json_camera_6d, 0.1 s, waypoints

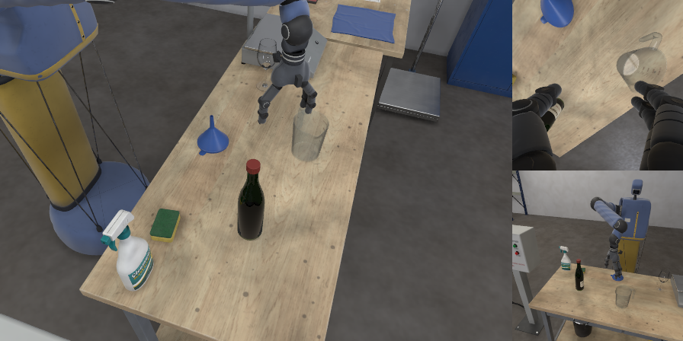R 86 -177 1149, -6 65 76, 90 -30 32, 126, tips 0 -75 177, 15 74 178, -15 74 178. Camera 999, 4 -66 -75
{"arm": {"position": [0.086, -0.177, 1.149], "rotation": [-0.436, -0.699, 0.567, 0.898, -0.298, 0.323], "gripper": 0.126, "thumb": [0.000, -0.075, 0.177], "index": [0.015, 0.074, 0.178], "middle": [-0.015, 0.074, 0.178]}}

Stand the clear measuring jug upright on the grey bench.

{"arm": {"position": [0.126, -0.192, 1.178], "rotation": [-0.439, -0.692, 0.573, 0.897, -0.306, 0.318], "gripper": 0.141, "thumb": [0.000, -0.086, 0.177], "index": [0.015, 0.084, 0.178], "middle": [-0.015, 0.084, 0.178]}}
